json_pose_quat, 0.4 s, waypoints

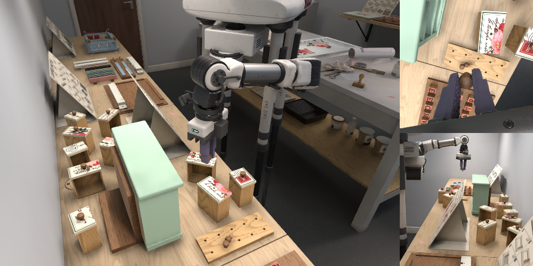R 708 159 281, 1 0 -100, -100 9 -1, 16. Base. Camera 1205 406 718, -73 -40 -55, -48 88 0
{"arm": {"position": [0.708, 0.159, 0.281], "rotation": [0.005, -0.676, 0.737, -0.001], "gripper": 0.016}, "base": [0.000, 0.000, 0.000]}

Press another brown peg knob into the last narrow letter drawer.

{"arm": {"position": [0.703, 0.003, 0.306], "rotation": [0.003, -0.676, 0.737, -0.002], "gripper": 0.000}}
